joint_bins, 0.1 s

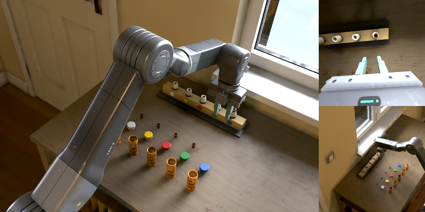R joints 3 58 51 0 72 -4, 717 -105 100, -1 0 -100, 1 -100 0, 30. Torso joints 455. Base. Camera -86 -402 940, 59 40 -70, 59 -81 3

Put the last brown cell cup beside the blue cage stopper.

129 135 114 128 136 127 70 128 128 128 128
